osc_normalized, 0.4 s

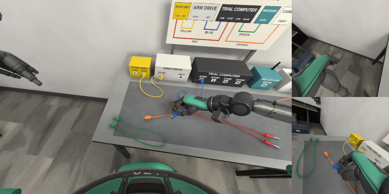R 348 -151 77, -11 31 -94, 79 61 11, 3, tips 17 52 120, 24 73 128, 4 68 127, -10 40 66, -21 39 59. L 416 403 239, 3 -32 -95, -69 -70 21, 96, tips 15 12 123, 21 -106 124, 4 -106 125, -13 -107 122, -28 -104 102. Base. Head 0 49. Camera 115 0 526, 59 0 -81, 0 -100 0

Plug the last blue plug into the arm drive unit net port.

[0.168, -0.052, 0.119, -0.146, 0.289, -0.646, 1.00, 0.000, 0.000, 0.000, 0.000, 0.000, 0.000, 0.000, 0.000, 0.000, 0.000, 0.000, 0.000, 0.000, 0.000, 0.000, 0.000, 0.000, 0.000, 0.000, 0.000, 0.000, -1.00, 0.000, 0.000, 0.000, 0.000, 0.000, 0.000, 0.000, 0.000, 0.000, 0.000, 0.000, 0.000, 0.000, 0.000, 0.000, 0.000, 0.000, 0.000, 0.000, 0.000]
